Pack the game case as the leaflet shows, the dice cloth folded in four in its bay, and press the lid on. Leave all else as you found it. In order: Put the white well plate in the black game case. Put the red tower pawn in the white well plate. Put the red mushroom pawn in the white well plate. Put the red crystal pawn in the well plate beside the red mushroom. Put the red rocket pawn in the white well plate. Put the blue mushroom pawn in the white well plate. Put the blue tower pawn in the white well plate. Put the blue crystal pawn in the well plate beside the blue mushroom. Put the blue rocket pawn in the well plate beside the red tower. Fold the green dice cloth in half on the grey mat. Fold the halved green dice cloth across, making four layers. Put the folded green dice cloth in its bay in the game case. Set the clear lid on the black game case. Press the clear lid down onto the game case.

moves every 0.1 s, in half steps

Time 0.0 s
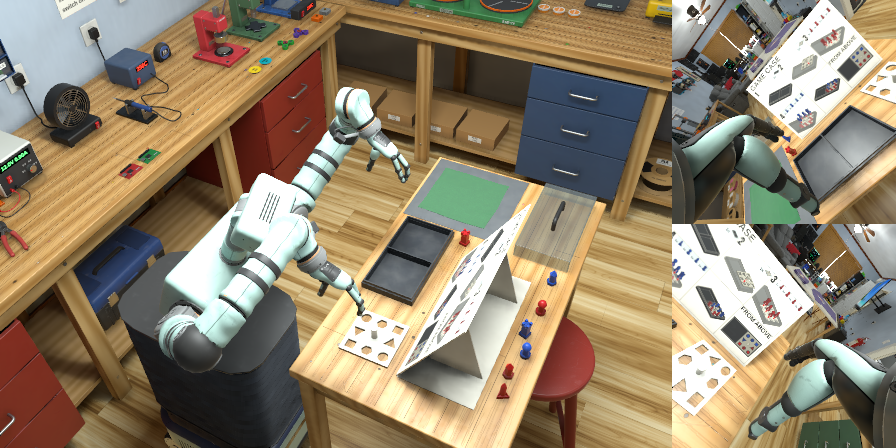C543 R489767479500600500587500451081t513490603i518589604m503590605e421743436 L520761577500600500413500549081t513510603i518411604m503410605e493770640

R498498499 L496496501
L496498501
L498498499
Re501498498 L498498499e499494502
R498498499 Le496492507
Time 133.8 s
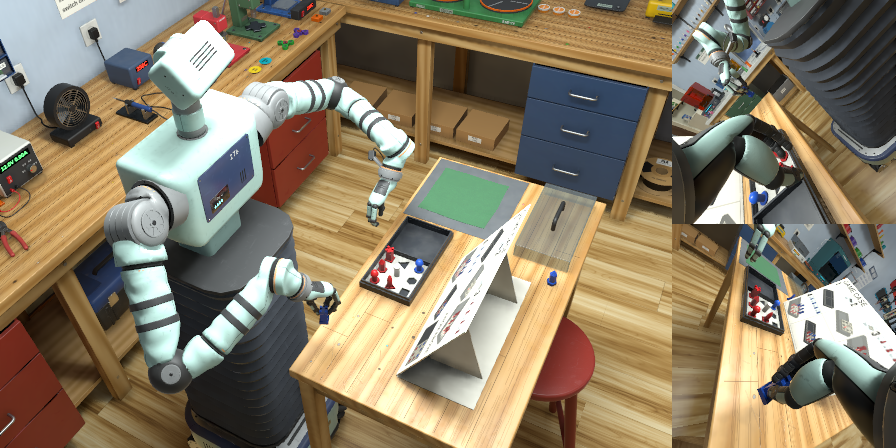C543 R477796497500600500594500534007t512528604i517544605m503551606e402772442 L514799577500600500550500587026t512480605i518441606m504442605e487747654

B505563500
B505562500
B505558500
B504552501
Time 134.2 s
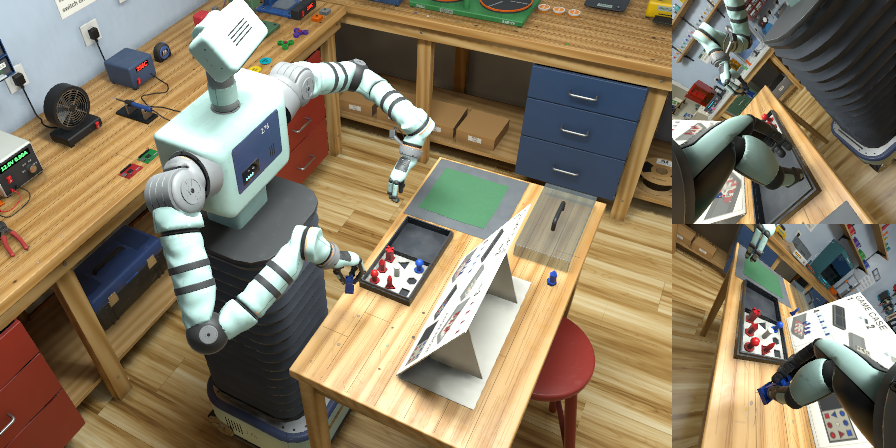C543 R495796522500600500594500534007t512528604i517544605m503551606e417772465 L531799602499600500550501587026t512480605i518441606m504442605e502748677

B503545501
B503535500
B502525500
B501513500
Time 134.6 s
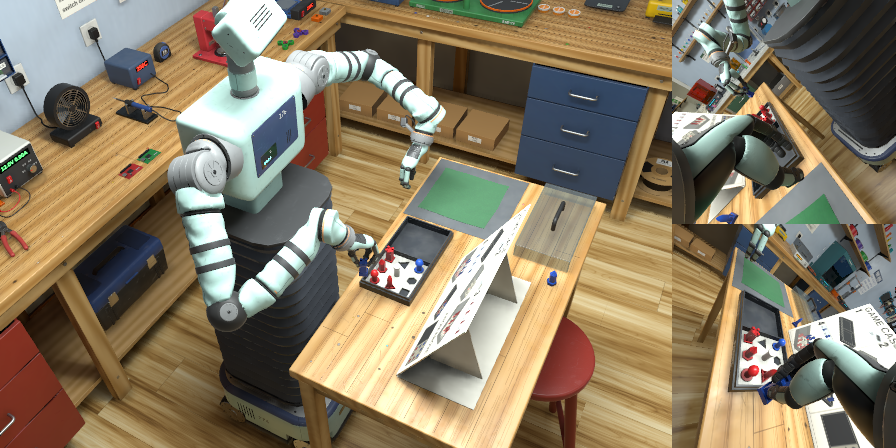C543 R502796533500600500594501534007t512528604i517544605m503551606e426772478 L539799613499600500550501587026t512480605i518441606m504442605e512747691

hold
hold
hold
hold
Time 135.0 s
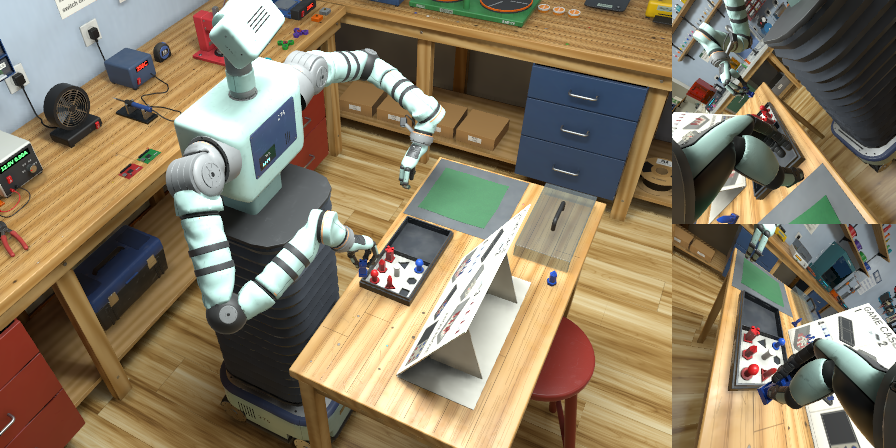C543 R502796533500600500594500534007t512528604i517544605m503551606e426772479 L538798613500600500550500587026t512480605i518441606m504442605e512747691

hold
hold
hold
hold
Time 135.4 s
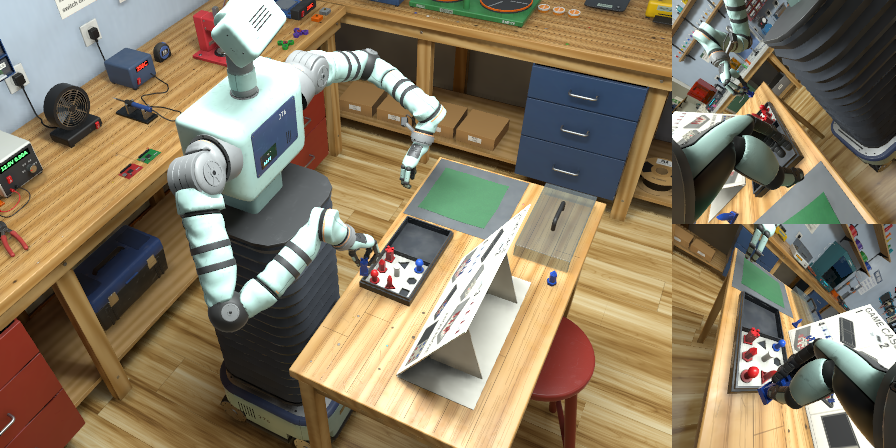C543 R503796534500600500594500534007t512528604i517544605m503551606e427772479 L539799614500600500550500587026t512480605i518441606m504442605e512747691

hold
R518494491499484498500
R542492487501466497500
R558496485501450497500
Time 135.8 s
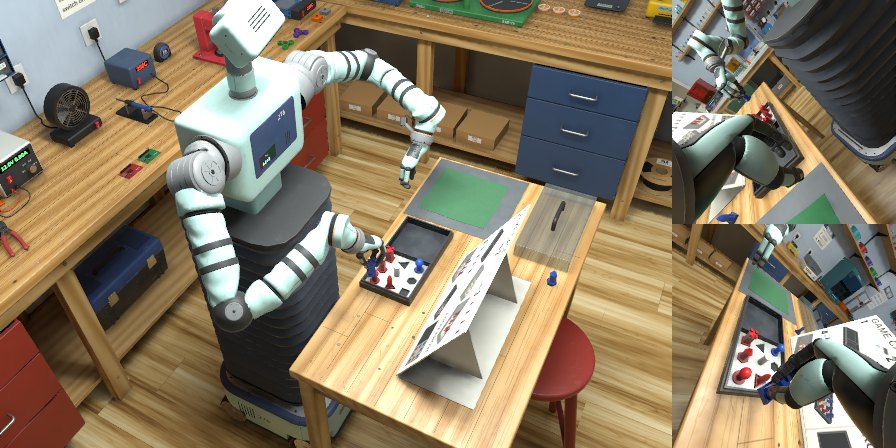C543 R509795532501600500586499551007t512528604i517544605m503551606e431769477 L539798613500600500550500587026t512480605i518441606m504442605e512748691

R564500483501438496500t499506498e556468490
R563508486502434495500t499507498i500498499m500494498e558476502
R557520488505434496500t499508498e563482515
R551530494504436494500e566492529
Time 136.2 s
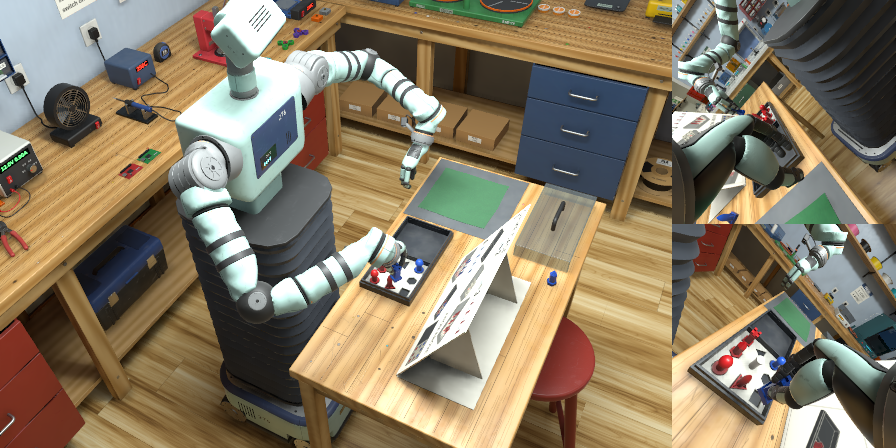C543 R523799529502600504551496586006t512528604i518543604m503551606e444763477 L539798613500600500550500587026t512480605i518441606m504442605e512747691

R542536500502442495500m501494497e563498539
R526538501501458497500e547502536
R511532502501474497500
R503518501501486497500
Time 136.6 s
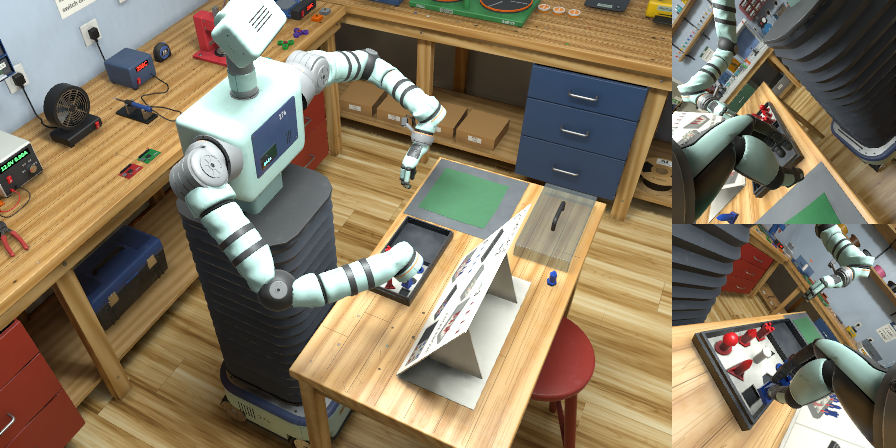C543 R529807530502600507524493597006t512528604i518543604m504551606e454763485 L539798614500600500550500587026t512480605i518441606m504442605e512747691

R497504499499496498500
Rt500506498i500501500
Rt500505499m500494498
hold
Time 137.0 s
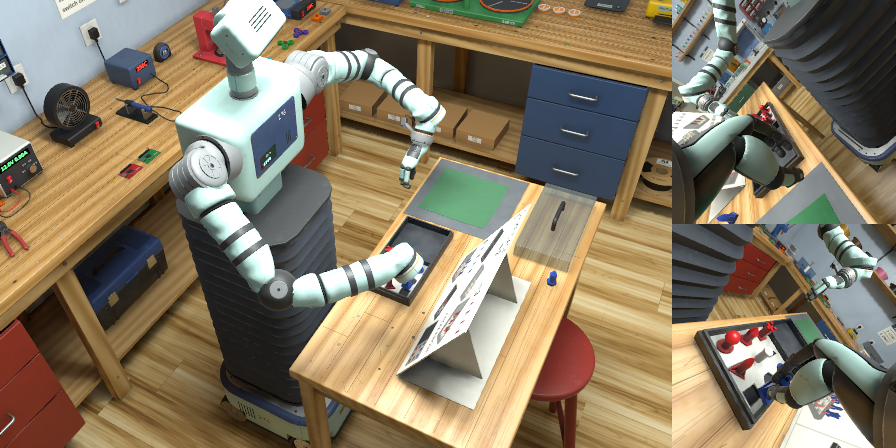C543 R529808530503600506524493597007t512528605i518544604m503551606e455763485 L539798613500600500550500587026t512480605i518441606m504442605e512747691

hold
R499498498t499505498
hold
hold
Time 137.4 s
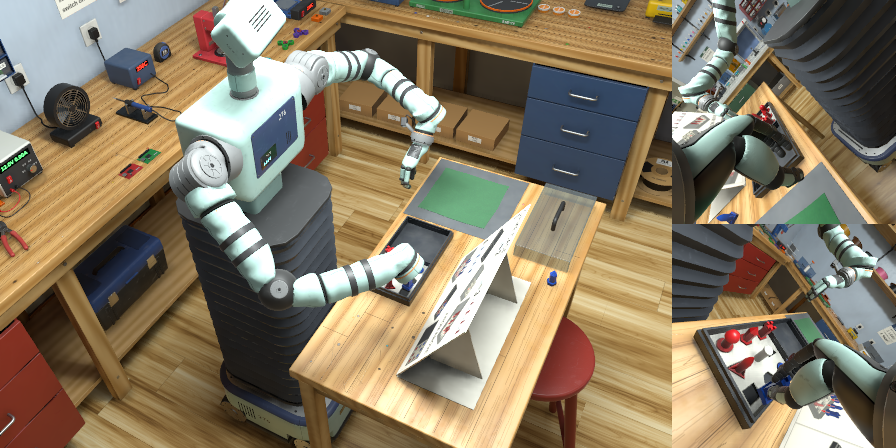C543 R529808530503600506524493597007t512528604i518544604m503551606e455763485 L539798613500600500550500587026t512480605i518441606m504442605e512747691

hold
R487504500497484503500
R482510502496470506500
R488514502497480503500
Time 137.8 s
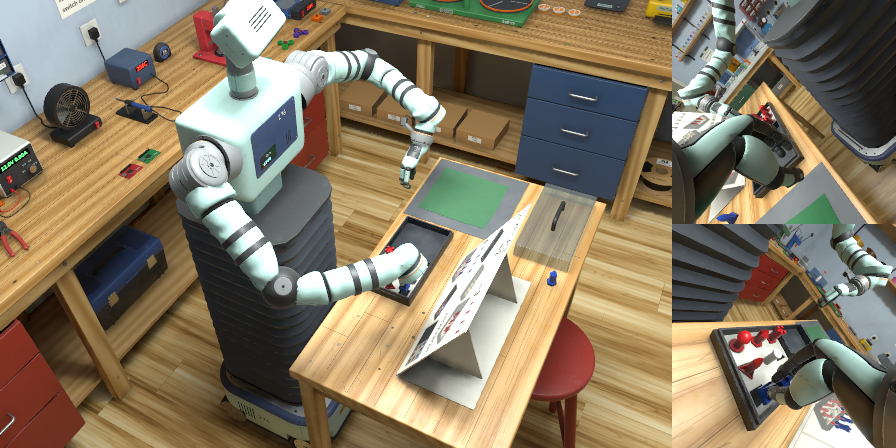C543 R527810530500600504511496599007t512528604i518544604m503551606e457762486 L539798613500600500550500587026t512480605i518441606m504442605e512747691

R494518502i500499500m500495498
R494512500500498500500
hold
hold
hold
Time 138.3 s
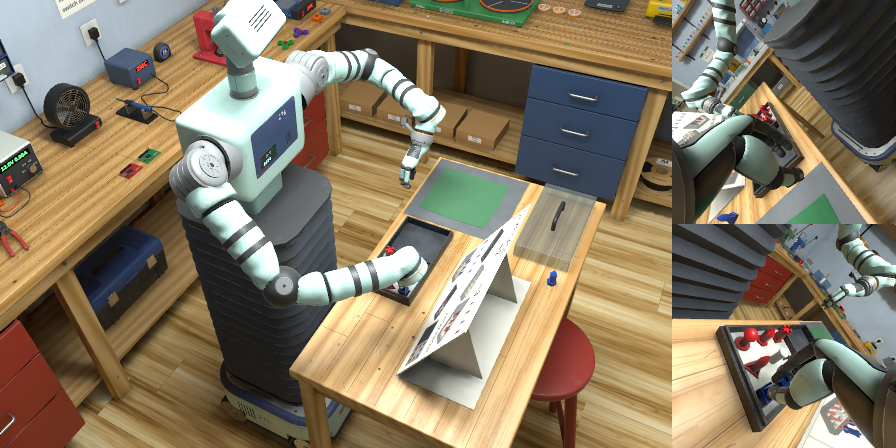C543 R526812530500600504509496599007t512528604i518544605m503551606e457763488 L539798613500600500550500587026t512480605i518441606m504442605e512747691

R500496500
R503498501499498504500
R504500501498494507500
R502502499498496505500
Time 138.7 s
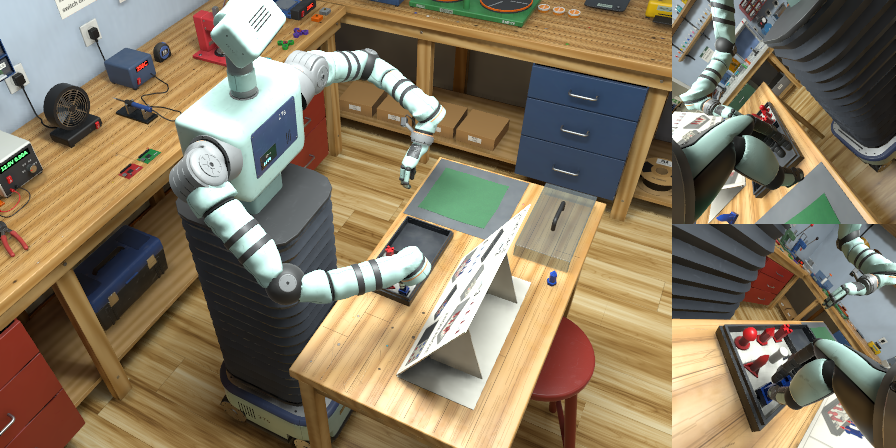C543 R527813530496600503507497600007t512528604i518544605m503551606e460762489 L539798613500600500550500587026t512480605i518441606m504442605e512747691

R497504499
R496508499
R496508499
R498508501
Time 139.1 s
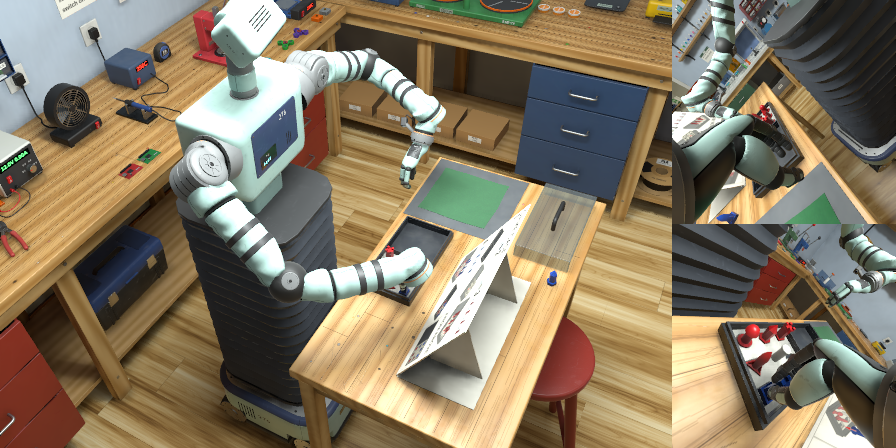C543 R527815530496600503507498600007t512528604i518544605m503551606e460762490 L539798613500600500550500587026t512480605i518441606m504442605e512747691

hold
hold
R497498499
hold
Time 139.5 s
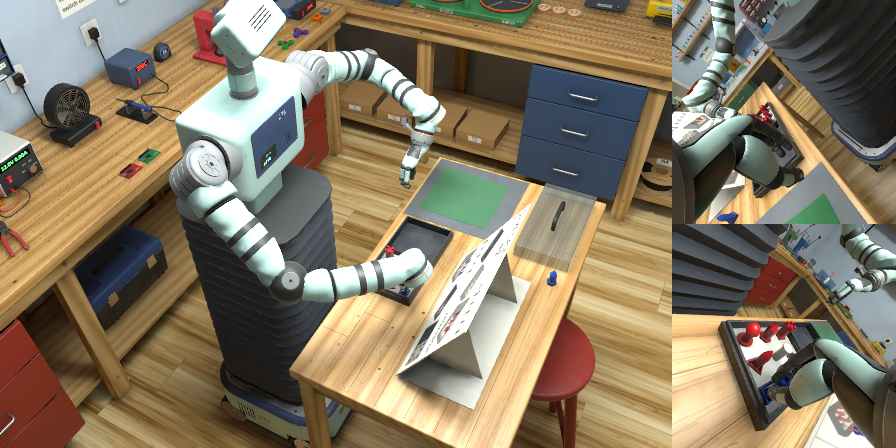C543 R527815530496600503507498600007t512528604i518544605m503550606e460762490 L539798614500600500550500587026t512480605i518441606m504442605e512747691

Rt500504499m501497498
Rt500501500m500499500
Rt500499500i500501500m500501500
Rt500498500i500502500m500501500
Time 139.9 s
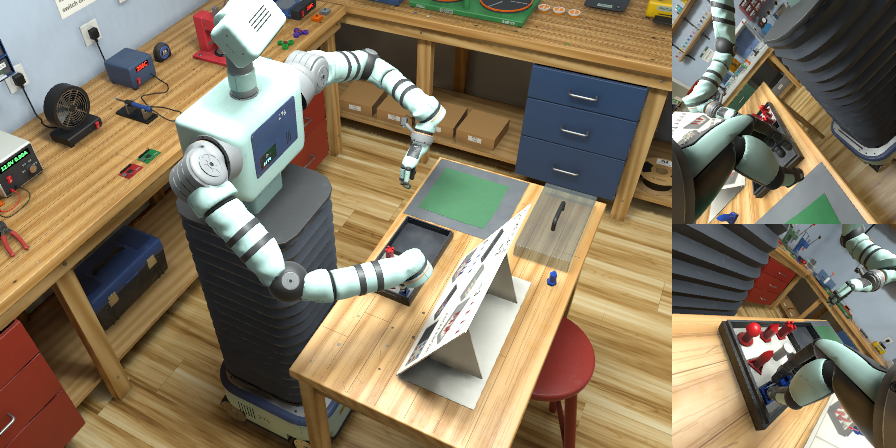C543 R527816530496600503507498600008t513527604i518544605m503551606e460762490 L539798613500600500550500587026t512480605i518441606m504442605e512747691

Rt500498500i500503500m500502500
Rt500497500i500503500m500503500
Rt500494500i500509501m500506500
Ri500511501m500506500
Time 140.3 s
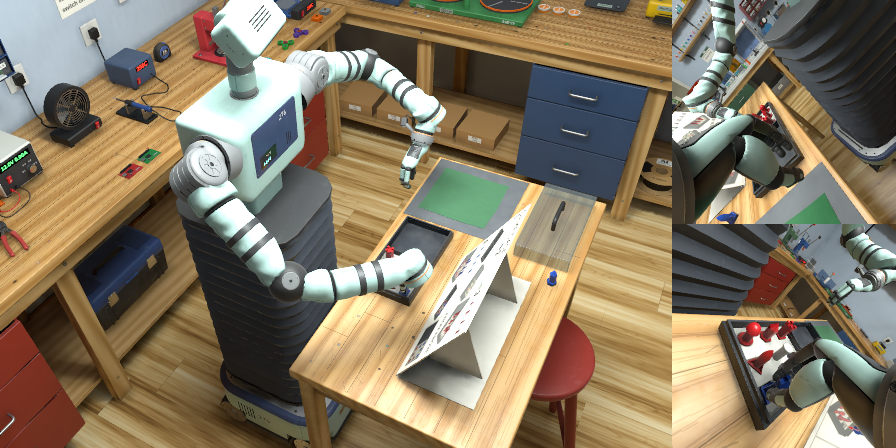C543 R527816530496600503507498600015t512524604i518548605m503555606e460762490 L539798613500600500550500587026t512480605i518441606m504442605e512747691

Ri500510501
Ri500506500
hold
hold
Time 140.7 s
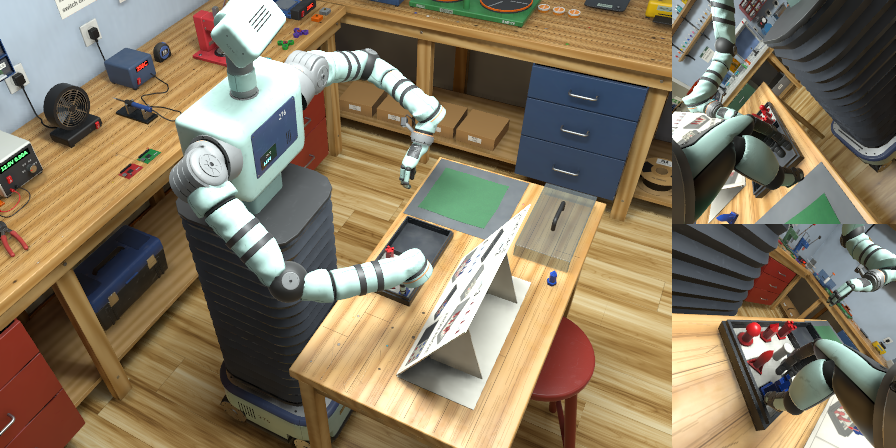C543 R527816530496600503507498600026t512520604i518558605m503559606e460762490 L539798613500600500550500587026t512480605i518441606m504442605e512747691

R497490499
R496466499
R487442498
R453428494499500498500
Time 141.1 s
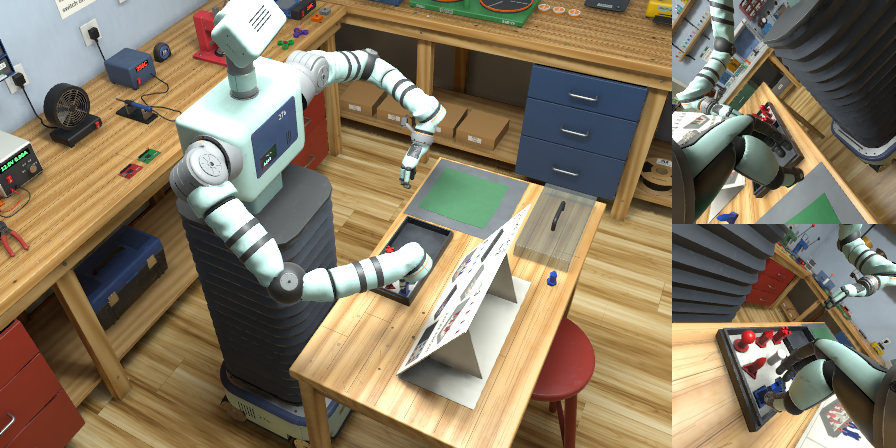C543 R526809530496600502507498600026t512520604i518558605m503559606e459760487 L539798613500600500550500587026t512480605i518441606m504442605e512747691

R418428491
R392446490499498498500
R384464491499498498500
R389482493499500498500
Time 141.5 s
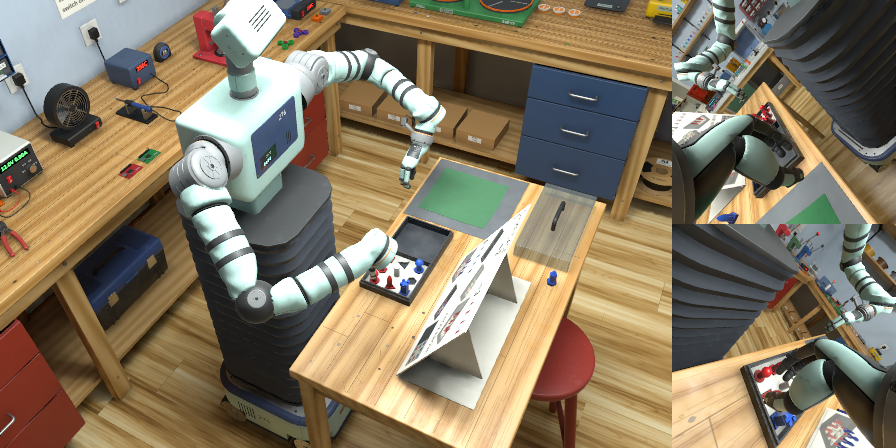C543 R508798528499600501507499600026t512520604i518558605m503559606e442758472 L539798613500600500550500587026t512480605i518441606m504442605e512747691

R401498496
R424508496500500500500
R452510496
R476506498
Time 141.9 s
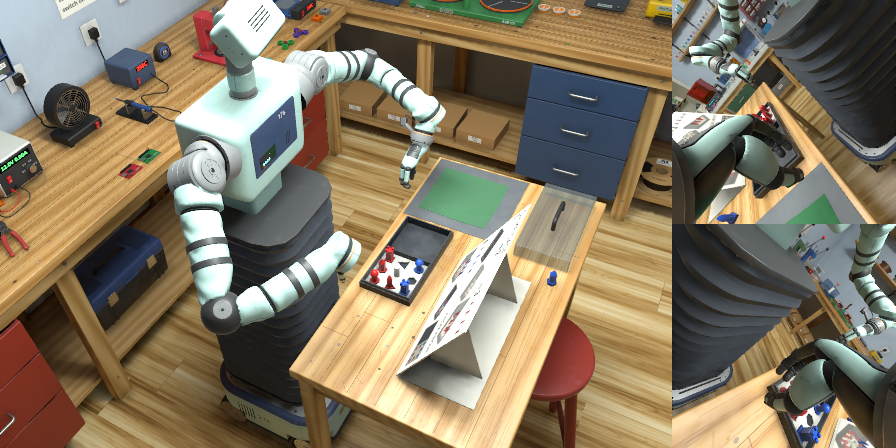C543 R490798526501600500507500600026t512520604i518558605m503559606e427759468 L539798613500600500550500587026t512480605i518441606m504442605e512747691

hold
R498498501
hold
hold
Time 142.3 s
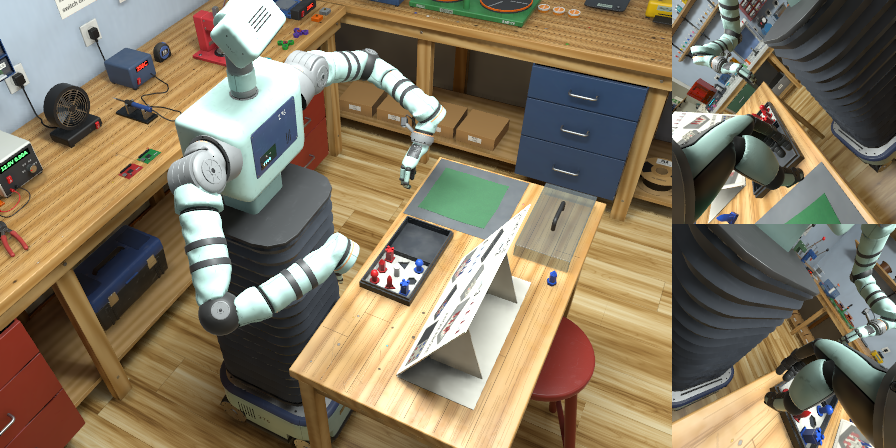C543 R488798526500600500507500600026t512520604i518558605m503559606e426759467 L539798613500600500550500587026t512480605i518441606m504442605e512747691

hold
B500501497
B499503490
B497505481
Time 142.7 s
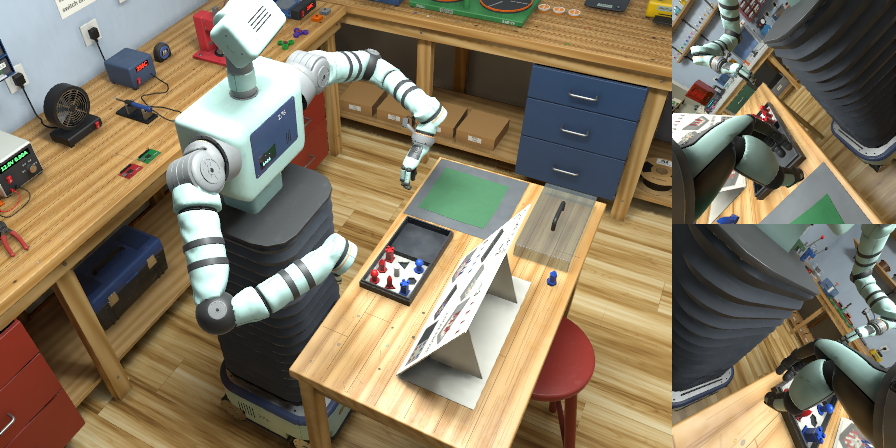C543 R487798526500600500509500600026t512520604i518558605m503559606e425759468 L539798612500600500552500586026t512480605i518441606m504442605e514747691

B496507471
B496510462
B495512453
B493514445
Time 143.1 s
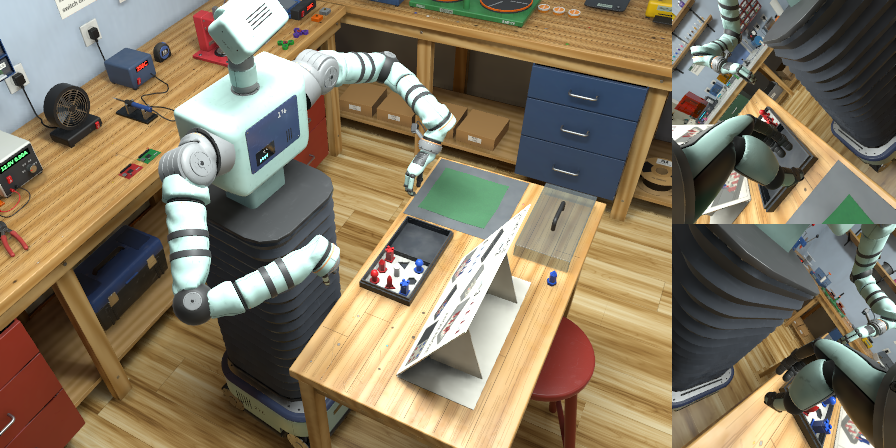C543 R479798525500600500522500598026t512520604i518558605m503559606e412759475 L542798604500600500562500578026t512480605i518441606m504442605e526747686

R498498501 B493515439
B492517433
B492518428
B492519425
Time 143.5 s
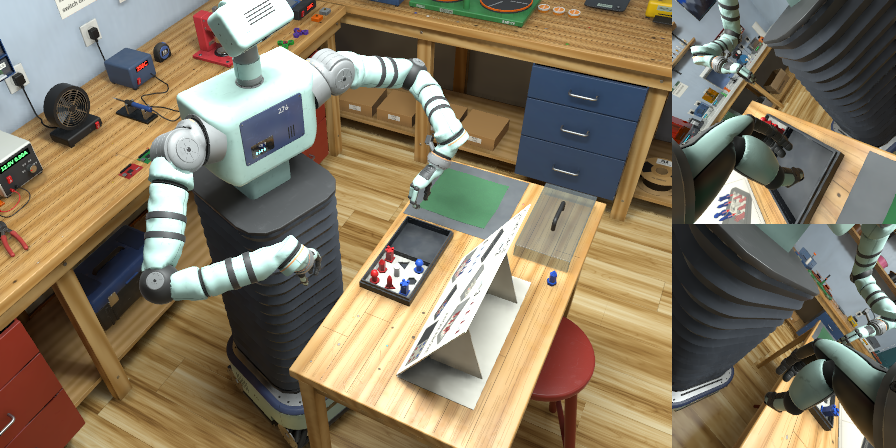C543 R468798526500600500540500592026t512520604i518558605m503559606e391759490 L545798591500600500576500565026t512480605i518441606m504442605e545747674

B491520423
B491520422
B491520422
B491520423
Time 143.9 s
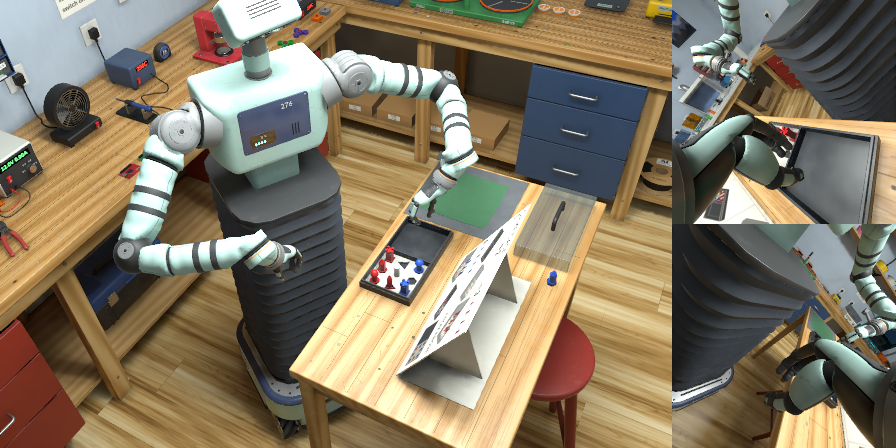C543 R453798530500600500563500578026t512520604i518558605m503559606e371759514 L544798573500600500590500543026t512480605i518441606m504442605e565747654

B492519426
B492518430
B493517435
B494515442
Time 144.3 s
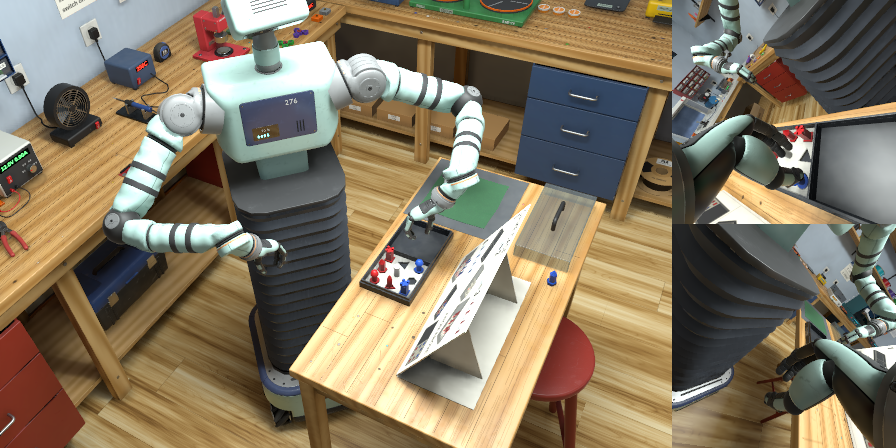C543 R442798536500600500578500563026t512520604i518558605m503559606e358759539 L541798558500600500597500523026t512480605i518441606m504442605e578748633

B494513449
B494511457
B496509465
B497506475
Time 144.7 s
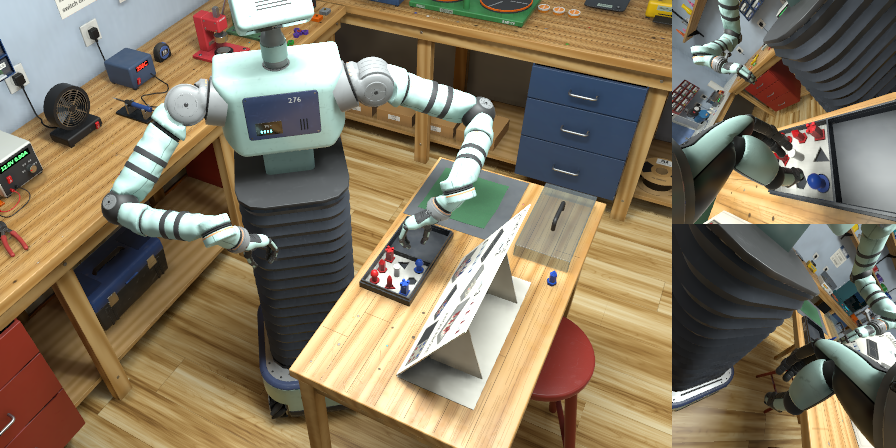C543 R437798541500600500585500553026t512520604i518558605m503559606e353759555 L537798551500600500599500511026t512480605i518441606m504442605e584747619

B498504485
B499502494
hold
hold
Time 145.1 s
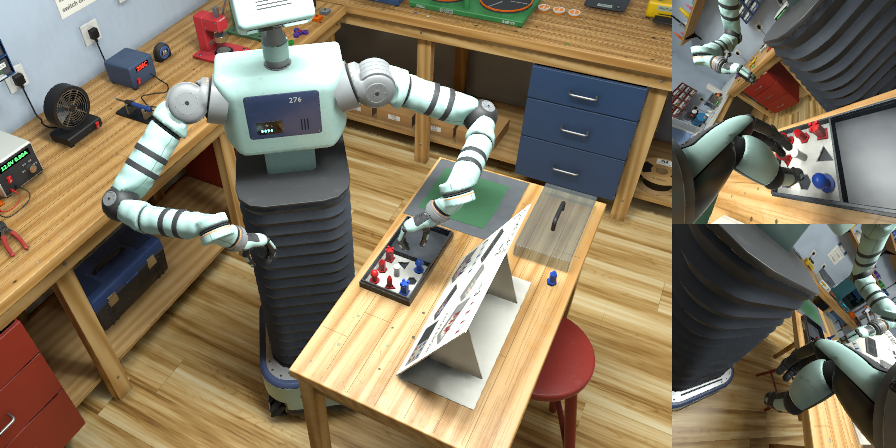C543 R436798542500600500586500551026t512520604i518558605m503559606e352759559 L536798549500600500600500508026t512480605i518441606m504442605e585748616

L520498520500492500500i500499500m500499500
L544502538500484500500
L568506557500474500500
L585508570500464500500e498466609
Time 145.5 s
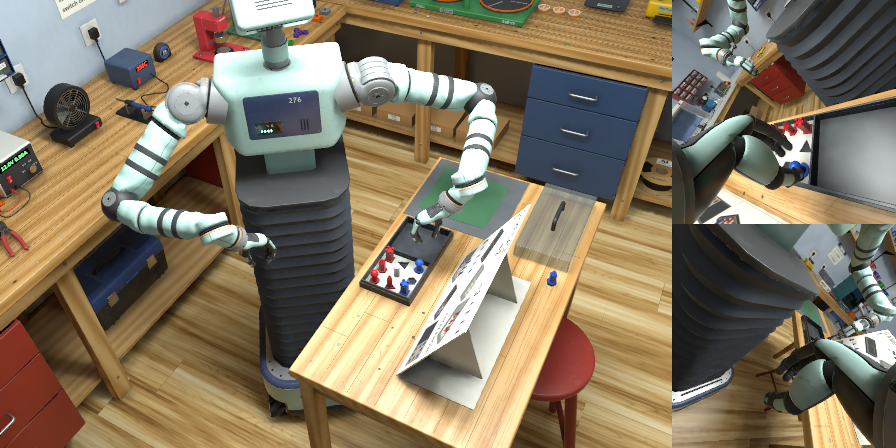C543 R436798542500600500586500551026t512520604i518558605m503559606e352759559 L548800559499600500597501524027t512480605i518441606m504441605e586742628

L592510574501456498500e486470614
L595510571501452498500e476478607
L602508560501450498500
L608506543501446498500
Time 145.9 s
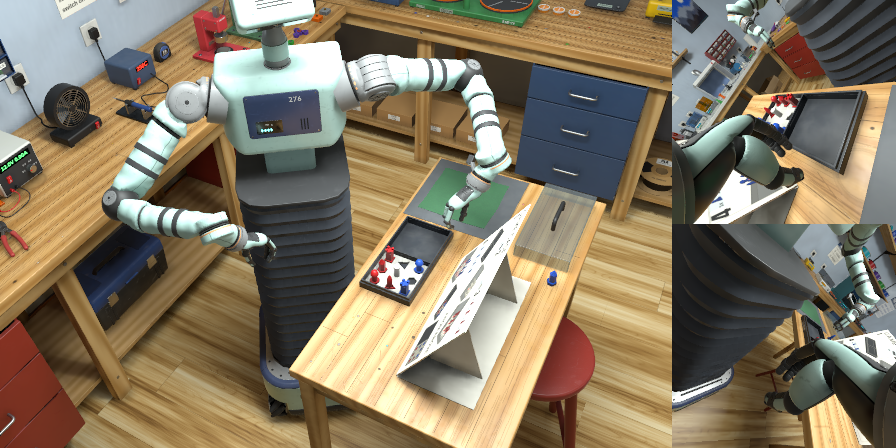C543 R436798542500600500586500551026t512520604i518558605m503559606e352758559 L570802574499600500581501558027t512480605i518441606m504441605e581738652

L612504515501444498500
L613500487501442498500
L607500456501442498500
L597500433501442498500
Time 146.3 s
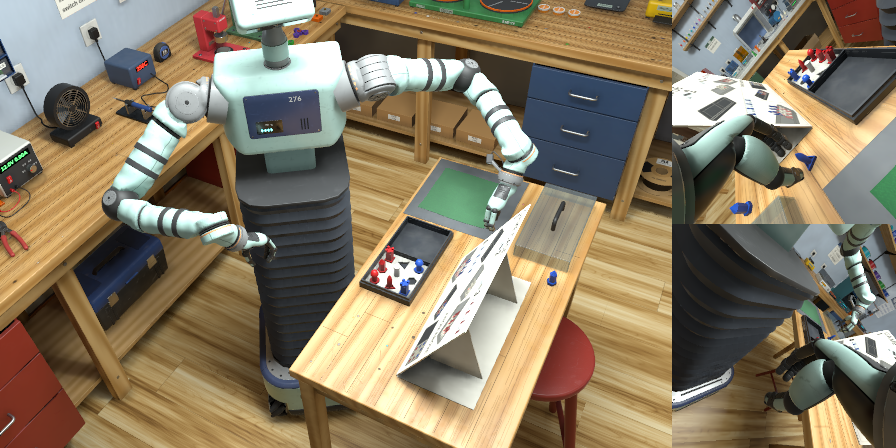C543 R436798542500600500586500551026t512520604i518558605m503559606e352759559 L594803569499600500549500587027t512480605i518441606m504441605e580738653

L588502418501444498500
L580504410501446498500
L571504403499448498500
L566506402499452498500
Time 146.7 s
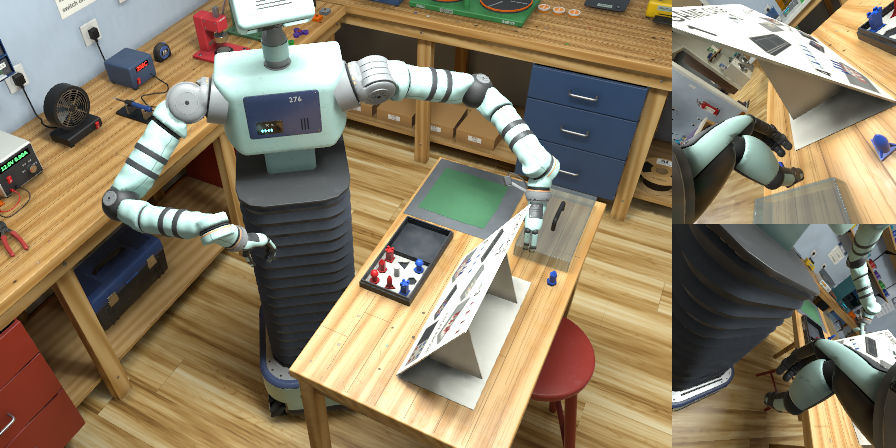C543 R436798542500600500586500551026t512520604i518558605m503559606e352758559 L612805550498600501511500599027t512480605i518441606m504441605e585741637

L558506408499458498500
L551504418499466496500
L537502438499476496500
L524500457499484498500
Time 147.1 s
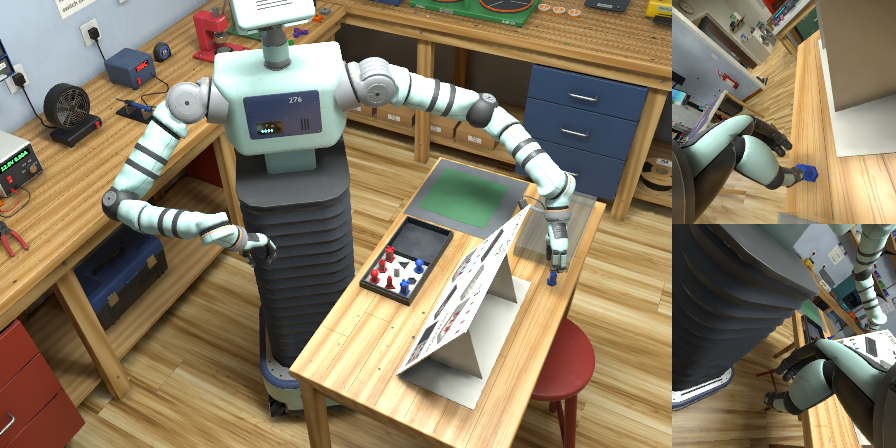C543 R436798541500600500586500551026t512520604i518558605m503559606e352758559 L623807534499600501489499599027t512480605i518441606m504441605e586744618

L510496478
L502494494499498498500
L498496499
hold
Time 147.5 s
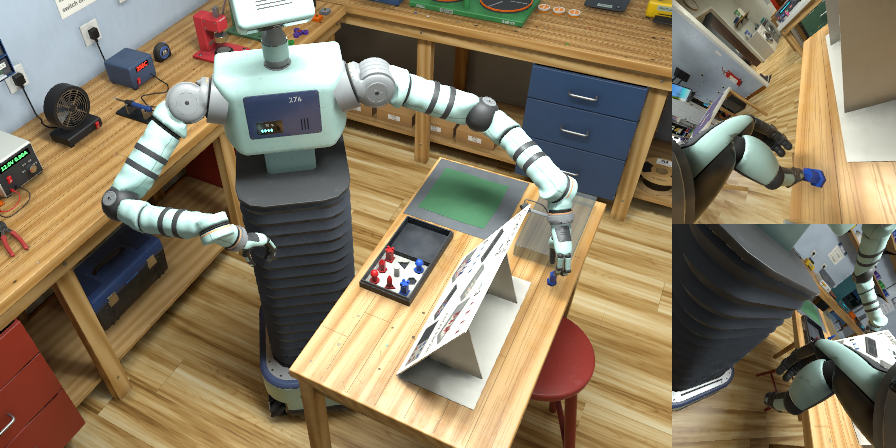C543 R436798542500600500586500551026t512520604i518558605m503559606e352758559 L624807532500600500487500599027t512480605i518441606m504441605e586745615

hold
hold
L498494499
L496494499
hold
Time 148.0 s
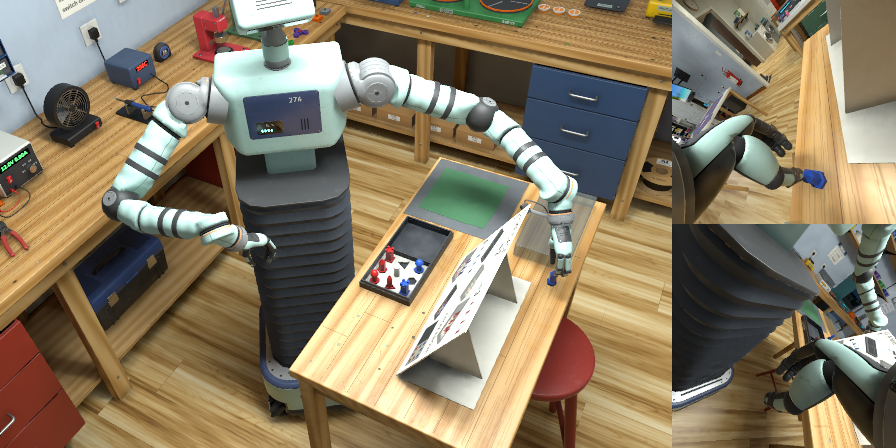C543 R436798542500600500586500551026t512520604i518558605m503559606e352758559 L624807532500600500487500599027t512480605i518441606m504441605e586745615

L498496501
hold
hold
L503518511
L507540519
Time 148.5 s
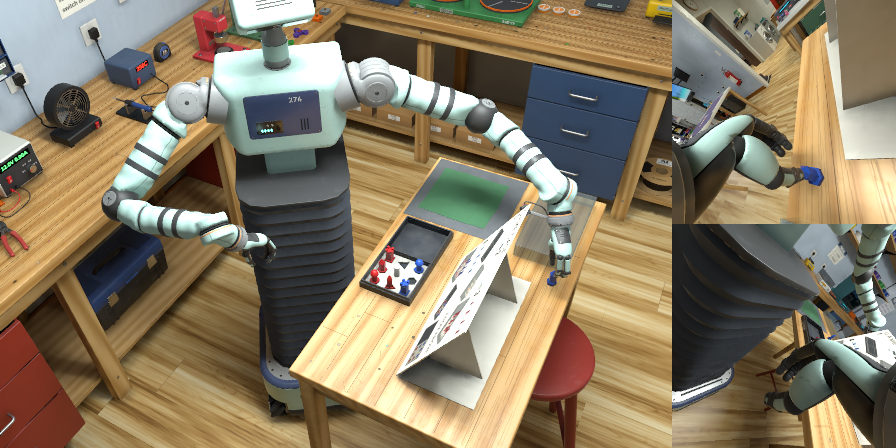C543 R436798542500600500586500551026t512520604i518558605m503559606e352758559 L625810533500600500487500599027t512480605i518441606m504441605e585746615

L505544512
L501538504
L499520502
L498502501
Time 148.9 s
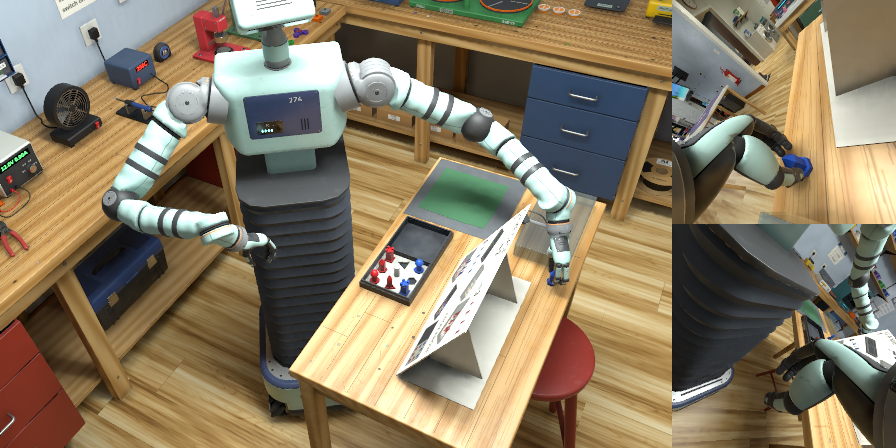C543 R436798542500600500586500551026t512520604i518558605m503559606e352758559 L625817534500600500487500599027t512480605i518441606m504441605e583752612

hold
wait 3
L499496502
hold
hold
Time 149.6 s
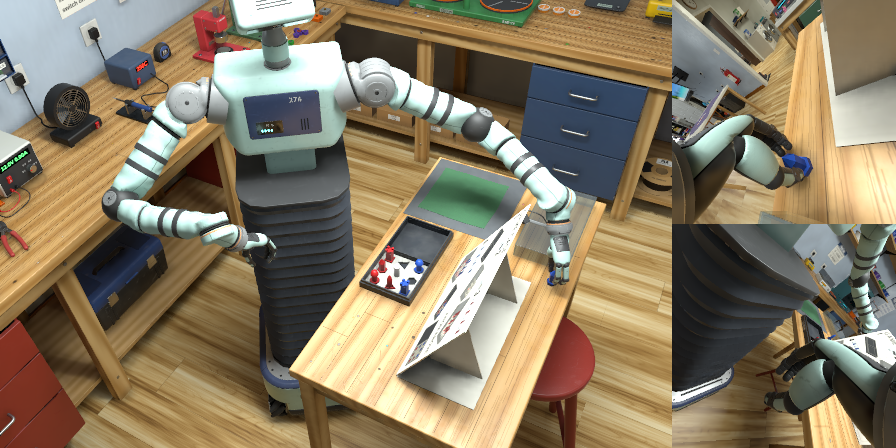C543 R436798542500600500586500551026t512520604i518558605m503559606e352758559 L626817534500600500487500599027t512480605i518441606m504441605e583752613

Lt500496500i500505500m500503500
Lt500493500i500507500m500505500
Li500507500m500505500
Lt500494500i500507500m500505500
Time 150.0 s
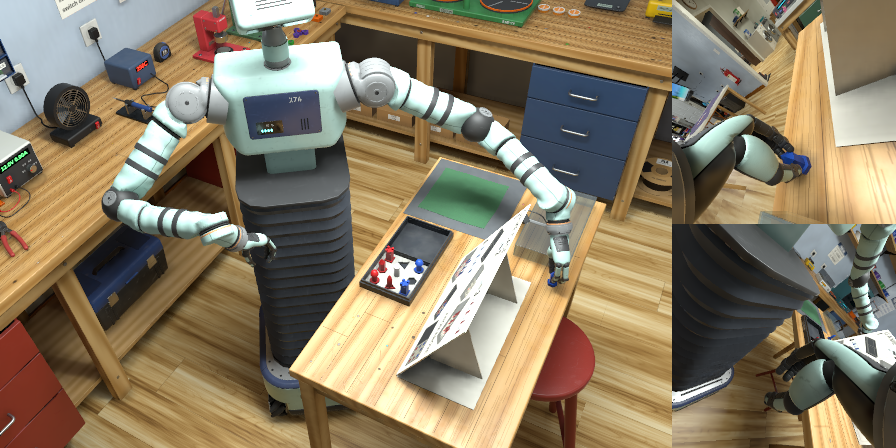C543 R436798542500600500586500551026t512520604i518558605m503559606e352758559 L626817534500600500487500599016t512474605i518447606m504445605e583752613

Lt500494500i500507500m500505500
Lt500499499i499502499m500505500
Lt500497499i499504499m500501500
Lt501492498i499505498m500501499
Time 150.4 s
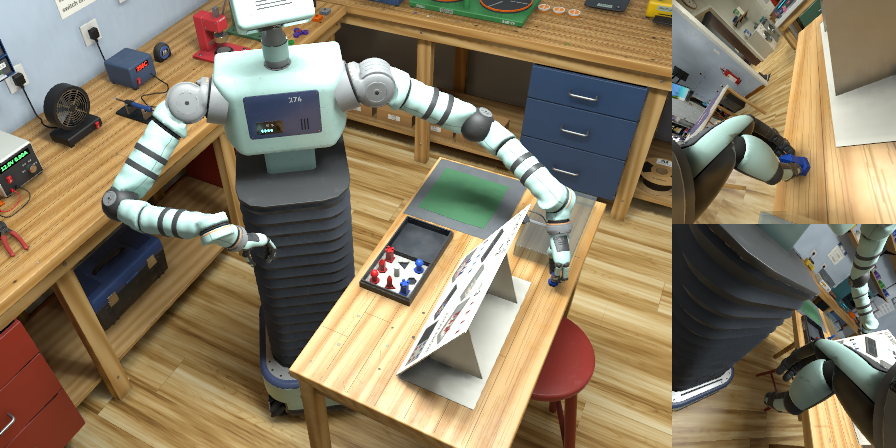C543 R436798542500600500586500551026t512520604i518558605m503559606e352758559 L626817534500600500487500599011t512473605i518450606m503448606e583752613

L497492503t501488497i500507498m500501499
L495470505t501489497m500502499
L491444512500502500500i500507498m500504498
L469436539500506500500
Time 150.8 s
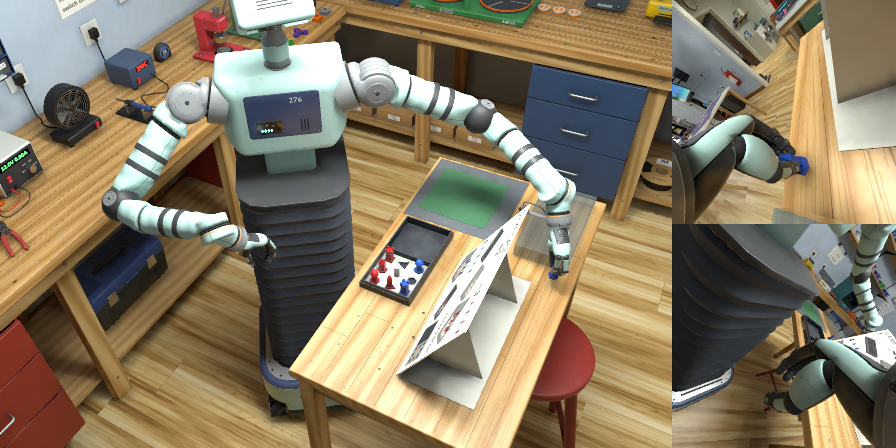C543 R436798541500600500586500551026t512520604i518558605m503559606e352758559 L624810536500600500488500599009t512471605i518451606m503448605e585748617

L443440568500508500500
L428458584500510500500
L418478590499512502500
L414488589499514502500
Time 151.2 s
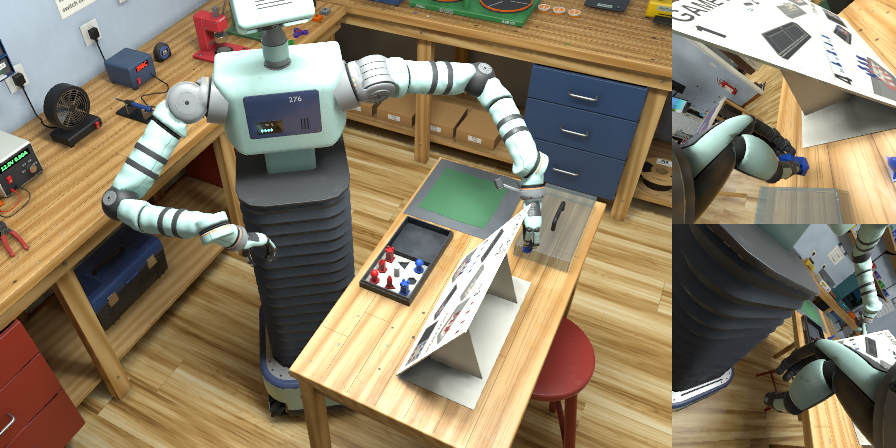C543 R436798542500600500586500551026t512520604i518558605m503559606e352758559 L607802554501600499496501600009t512471605i518452606m503448605e586733639

L409492584501514502500
L402496573501514502500
L395496561501516502500
L387496542501516502500
